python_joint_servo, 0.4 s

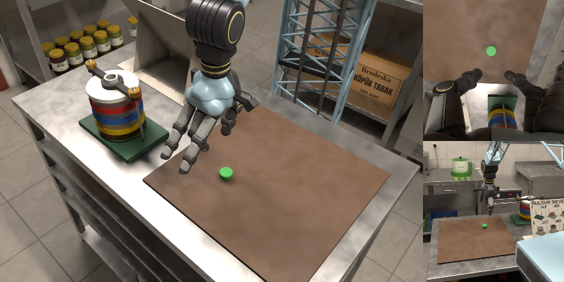R joints -7 51 -4 88 4 42 12, 809 61 142, -1 0 -100, 98 -18 0, 47, tips 0 -36 176, 30 125 156, 0 34 178, -30 122 159. Torso joints 667. Base. Camera 1326 393 718, -60 -40 -69, -55 84 -1
arm.servo_j([-0.127, 0.893, -0.068, 1.529, 0.076, 0.728, 0.207])
arm.gripper.move(0.047)
arm.move_thumb(0.000, -0.036, 0.176)
arm.move_index(0.030, 0.125, 0.156)
arm.move_middle(0.000, 0.034, 0.178)
arm.move_ring(-0.030, 0.122, 0.159)
torso.move(0.667)
base.move(0.000, 0.000, 0.000)

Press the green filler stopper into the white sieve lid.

arm.servo_j([-0.160, 0.971, -0.063, 1.513, 0.083, 0.660, 0.237])
arm.gripper.move(0.048)
arm.move_index(0.030, 0.125, 0.157)
arm.move_ring(-0.030, 0.126, 0.156)
